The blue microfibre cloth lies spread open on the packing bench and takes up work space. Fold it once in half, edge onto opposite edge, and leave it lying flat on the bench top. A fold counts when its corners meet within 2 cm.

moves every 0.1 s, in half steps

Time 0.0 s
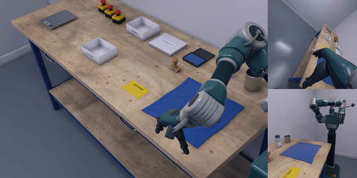C541 R510695404500600499437501577096t515488623i521606624m504606625r487607622l472604602e573645452

R500500498
R512506518500506500500t500506501i500494501m500494500r500494500l500496502e522486506
R528516550500518500500t500511501i500489501m500488500r500488500l500491504e548480518
R542524574500526500500t500511501i500488501m500488500r500488500
R546530582500528500500t500512500i500488500m500488500r500488500l500496502
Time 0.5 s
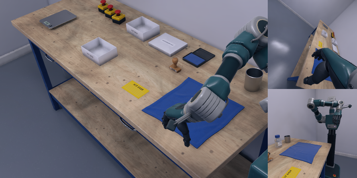C541 R516699415500600499447501585079t515500624i521593626m504594625r488594622l472596606e580643455

R546538582502528500500t500512500i500489500m500488500r500488500l501494503
R544544578502528500500t500512500i500490500m500488500r500488500l501489503
R542548576502528500500t500506500i500498500m500498500r500495500
R542552574502528500500t501521498i500490499m500495499r500496500l500492500
R540558572502528500500t500503500i500496500m500497500l500497500
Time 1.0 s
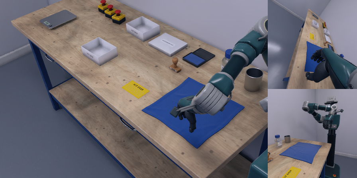C541 R527711435500600500469500595044t515521624i521578625m504582625r488581622l473583609e592650466

R540564570500528500500t500510499i500493500m500494500l500498500
R536570566500526500500t499493500i500502500m500499500
R534574560500526500500t500494500
R528578552500524500500m500501500
R526578546502522500500e514542520
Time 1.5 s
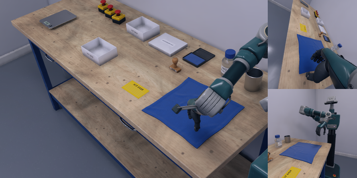C541 R535730450500600499490501600049t515515624i521579625m504579625r488580622l473582609e600661474

R522580540502520500500e510540518
R520578536502518500500
R514560526500512500500
R508530512500506500500
R502506500
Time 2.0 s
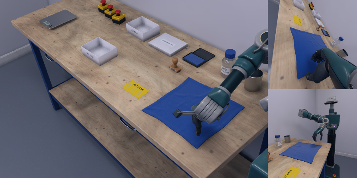C541 R539744458500600500501500600050t515514624i521579625m504579625r488580622l473582609e602669477

hold
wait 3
R500498496
hold
R498498496
R498498496
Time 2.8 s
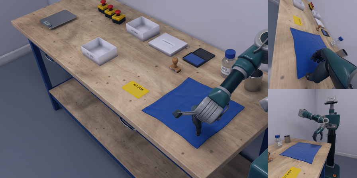C541 R539744457500600500501500600050t515514624i521579625m504579625r488580622l473582609e602669477

hold
hold
R500524498
R502548500
R502562500
R500554500
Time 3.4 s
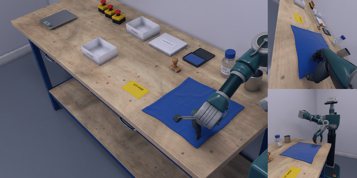C541 R539751457500600500501500600050t515514624i521579625m504579625r488580622l473582609e600673478

R500548498
R500540498
R500532498
R500524498
R500514496
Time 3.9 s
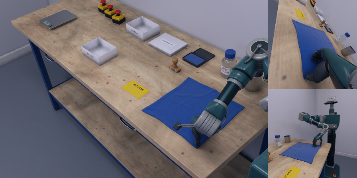C541 R539760458500600500502500600050t515514624i521579625m504579625r488580622l473582609e598679479

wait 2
Rt500500501m500500501
hold
R500508500t500505500i500495500m500496500r500495500l500495500
R500506504m500495500
R500504506i500495500r500495500l500495500
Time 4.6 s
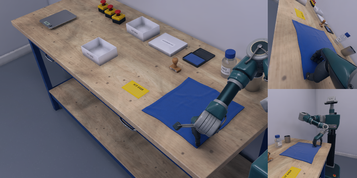C541 R539760458500600500502500600046t514516624i521577625m504577625r488576622l473578609e598679479

R502504506t501505500i500495500m500496500r500495500l500495500
R502504508i500496500m500496500r500495500l500495500
R500504508t500504500i500496500m500496500r500495500l500495500
R500504508t500505500i500496500m500496501r500495500l500495500
R500504508i500496500m500497501r500495500l500495500
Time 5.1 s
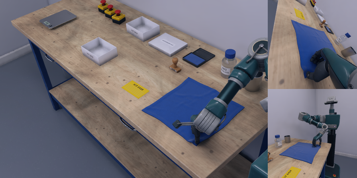C541 R539760460500600500501500600035t515519624i521569625m504569625r488569622l473570609e600679479

R502504510t500505500i500496501m500496501r500495500l500495500
R502504510t500506500i500497501m500496501r500495500l500495500
R502504510i500496500m500496500r500495500l500495500
R500504508t501506500i500495500m500496500r500495500l500495500
R500502506t501507500i500495500m500496501r500495500l500495500
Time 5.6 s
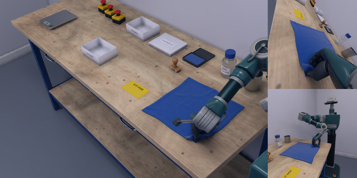C541 R539760463500600500502500600022t514524625i521561625m504561625r488561622l472562609e601679480

Rt501507500i500496501m500496501r500494500l500495500
Rt500507499i500495500m500496500r500494500l500495500
Rt500507500i500494500m500495500r500494500l500495500
Rt500506500i500493500m500495500r500494500l500495500
Rt500506500i500494499m500495500r500494500l500495500
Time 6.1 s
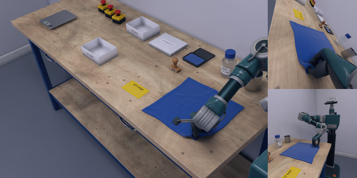C541 R539760464500600500502500600006t515533625i521553626m504554625r488552622l472554609e602679480

Rt500507499i500493498m500495500l501495500
Rm500494499
R502504498t500505499i500497499m500498499
Rt501511497i500495498m500498498l500499500
R502502498t501517495i499492497m501496498
R508486502500504500500t501520494i499490497m501495498
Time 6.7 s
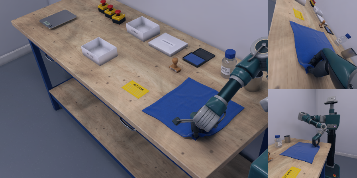C541 R539760464500600500501500600002t515534625i521551626m504552626r488547622l473549609e602679480

R516470510500510500500
R528456522500524500500
R540454530500534500500i499490496m500494497
R546452536500540500500
R548452538500542500500t502520493e546476498
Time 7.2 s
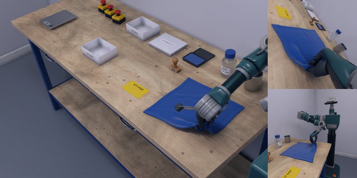C541 R547751470499600500522500597001t515534625i521550625m504552626r488547622l472549609e610674480

R548454538500542500500m500493497
R550462538502542500500
R550472540500542498500
R546482538500538498500
R530490524500524500500
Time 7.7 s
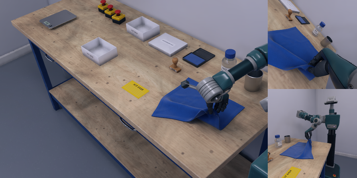C541 R560743480500600500555501584001t514534625i521549625m503552626r488547622l472549609e621671479

hold
hold
hold
hold
R520502514500518500500e510484496
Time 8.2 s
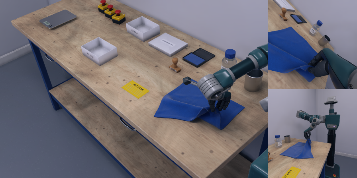C541 R561742481500600500558500581001t514534625i521549625m503552626r488547622l472549609e622672479

R542504530500534500500e524484494
R554510540500542500500e532496496
R552520538500540500500
R550530540500540500500
R548536538500540500500
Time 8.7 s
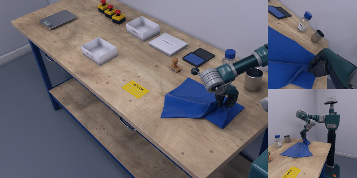C541 R573746490499600500581501559001t513534625i521549625m503552626r488547622l472549609e629672479

R546540536502538500500
R542542532502536500500
R534538526502528500500
R528532520500522500500
R516518510500512500500
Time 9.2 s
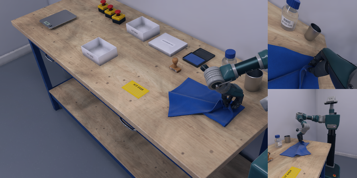C541 R583756498500600500594500535001t512534625i521548625m503552626r488547622l472549609e634678479

hold
hold
hold
hold
Rt504520494m501494497
Rt504511497i500501500m501502499r499508501l498507501
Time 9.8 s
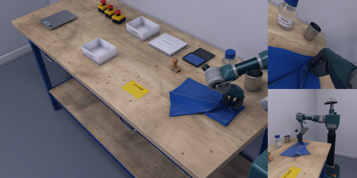C541 R584757499500600500594500533001t512534625i521548625m503552626r488547622l472549609e634679479

Rt503493499i500518502m500517500r499520501l497518502
Rt503482499i500529501m500520500r499528500l500530500
Rt502478499i499527499m500521499r501519499
Rt500485500m500513499r501510499
Rt500494500i500506499r501506499l501505499
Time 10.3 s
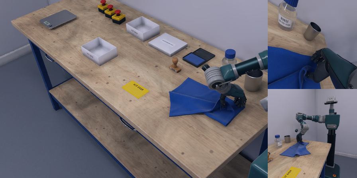C541 R584757499500600500594500533047t515515624i521578626m504577625r487575622l472580610e634679479

Rt500499500i500501500
hold
hold
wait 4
R500496498
R504482498
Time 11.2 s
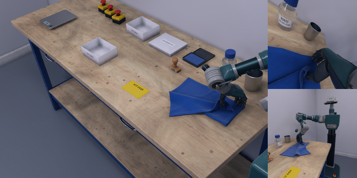C541 R584757499500600500594500533050t515514624i521579626m504579625r488579621l472582610e634678479

R508464496
R500448496
R484442496500498500500
R456444498500494500500
R432452500500490498500e442472504
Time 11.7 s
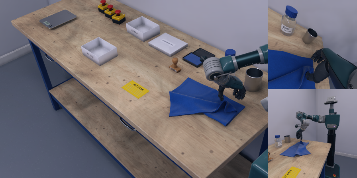C541 R579745499499600500594501535050t515514624i521579626m504579625r488580621l472582610e634674479

R410468500500486498500e420474504
R398484501502484500500
R394496499502482500500
R396498499500482500500
R396500501500482500500
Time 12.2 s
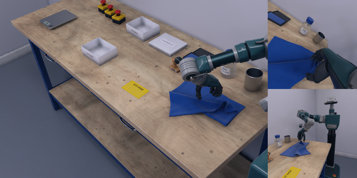C541 R554742500501600499588500548050t515514624i521579626m504579625r488580621l472582610e611671479

R396502501502484502500
R398504501502482502500
R400504499502482502500
R400504499502482500500
R406506499502484500500
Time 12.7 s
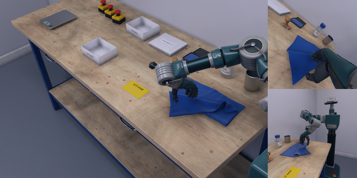C541 R528743501501600500580500560050t515514624i521579626m504579625r488580621l472582610e589673475

R438504498
R476502498502496502500
hold
hold
hold
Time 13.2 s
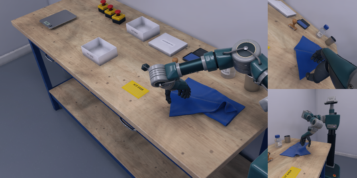C541 R523744501500600500578500563050t515514624i521579626m504579625r488580621l472582610e582675473

R504522494
R510546492
R514558492
R510552494500500500500
R504544496
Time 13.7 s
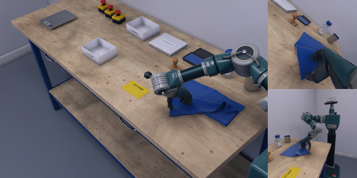C541 R525755500500600500578500563050t515514624i521579626m504579625r488580621l472582610e583679474

R502538496
R500530496
R500524496
hold
R500504498
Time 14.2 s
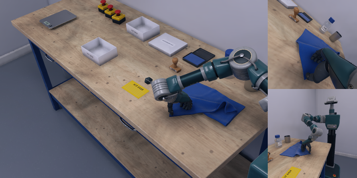C541 R525761500500600500578500563050t515514624i521579626m504579625r488580621l472582610e582683474

R500500498
hold
Rm501500500
R500502498
R500506498
R500508498
Rm500501501
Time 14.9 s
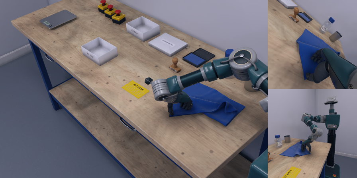C541 R526761500500600501578500563050t515514624i521579626m504579625r488580621l472582610e582684474

Rt500501501
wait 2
R502506500t500505500i500495500m500495500r500495500l500496500
R506504502
R508502504i500494500m500495500r500495500l500496500
R508502504t501506499i500494499m500495500r500495500l500496500
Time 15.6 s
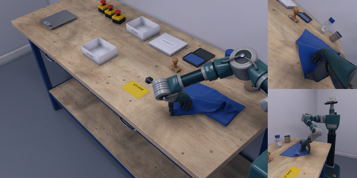C541 R526761501500600500578500563042t514517625i521574626m504574625r488575621l472578609e583683474

R508502504t501506500i500494500m500495501r500495500l500496500
R508502504i500495500m500496500r500495500l500496500
R508502504t500505500i500496500m500495500r500495500l500496500
R510502504t500506500i500495500m500495500r500495500l501495500e502498502
R510502504i501495500r500495500l501495500e504498502
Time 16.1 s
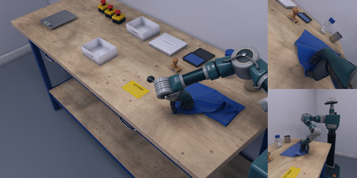C541 R528761502500600500578500563027t515523625i520566625m504565625r488566621l472571610e584683475

R510502504t500506499i501496500m500496500r500495500l500495500e504498502
R510502504t500506499i500495500m500496500r500495500l500495500
R508502502t500506500m500496501r500495500l500495500
R506502500i500496500m500497501r500495500l500494500
Rt500504500i500496500m500496500r500495500l500494500
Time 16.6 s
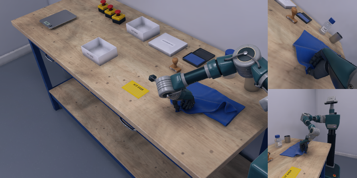C541 R530761504500600500578500563012t515531625i521558625m504558625r488559622l472562610e586682476

Rt500506500i500496500m500495500r500495500l500494500
Ri500496500r500495500l500494500
Rt500506499i500495500m500496500r500495500l500494500
Rt500507499i500495500m500495500r500495500l500494500
Rt500507499i500494499m500495500r500495500l501494499
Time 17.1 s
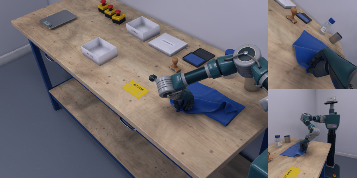C541 R530761504500600500578500563003t515535625i521553626m504553626r488551622l472553610e586682476

R500502496t500502499i500493498m500495499
Rt500507498i500496499m500498499
Rt501513496i499493497m500497498
Rt501519495i498491497m500496498
R500498498t502520494
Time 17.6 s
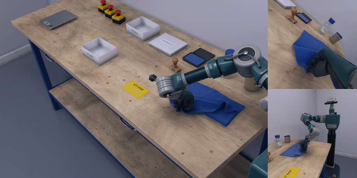C541 R530761504500600500578500563001t515535625i521552626m504551625r488547622l473549609e586682476

R504482502500496500500i499490496
R512462510500492500500i500489496m501495498
R522446520500480500500
R528440528500468500500
R532446536500462498500t502519494
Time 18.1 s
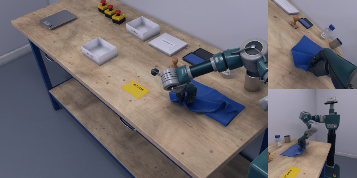C541 R533752508500600500569500572000t515536625i523551626m504551626r488547622l473549609e593676477

R532456542500460498500m500494497
R530470548500460500500
R526478544502464500500t501519493
R516488528502476500500i497489495
hold
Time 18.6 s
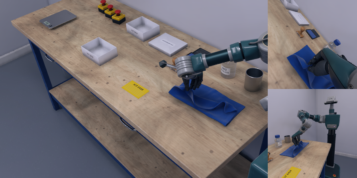C541 R541745519500600500544500590000t515537625i522552626m503550626r488547622l473549609e607671479

hold
hold
hold
hold
hold
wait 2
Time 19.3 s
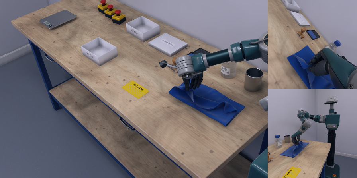C541 R540745519500600500543500590000t515537625i521553626m503550626r488547622l473549609e607672479

R508500514500488500500
R516502534500474500500
R520508550500466500500
R516516552500466500500
R512524552502468500500
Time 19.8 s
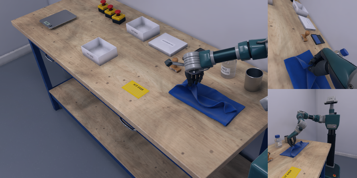C541 R544748529500600499522501598000t515537625i521553626m503550626r488547622l473549609e614673480

R508530548502468500500
R506532542502474500500
R506536532500480500500t501518494
R504534524500486502500
R502528516502488502500
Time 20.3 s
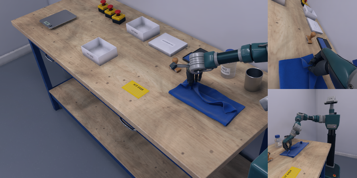C541 R546757538500600499504501600000t516538625i521553626m503550626r488547622l473549609e617679481

R500516506
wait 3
R500498498
hold
hold
Rt501517494i499487496m501495498l499501501
Rt500505497i500499499m501506500r499510502l496510503
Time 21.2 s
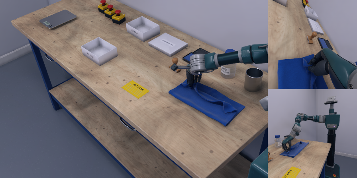C541 R546758539500600500502500600000t516538625i521553626m503551626r488548622l472550610e617680481

Rt499485500i501519501m500521501r499524502l496523503
Rt500473499i500526500m500531500r500531500l500530500
Rt500472500i500526499m500523500l503526498
Rt500484499i500516498m501514499r501510498l504513498
Ri500507499r500508499l502507498
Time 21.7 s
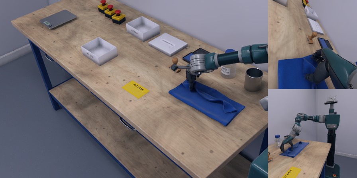C541 R546758539500600500502500600058t515510624i521584626m504583626r487580622l472584610e617680481

Rt500499500
Rr500504500
hold
R500498500
R500498508
R500498518
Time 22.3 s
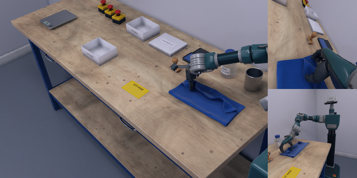C541 R546758540500600500502500600060t515509624i521585626m504584626r487585622l472587609e617681481

R500498524
R500496526
R500496526
R500496528
R500496530
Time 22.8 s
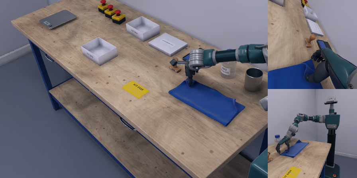C541 R546758548500600500502500600060t515509624i521585626m504584626r487585622l472587609e614682482

R500494532
R500490534
R500486534
R500476532
R500462526
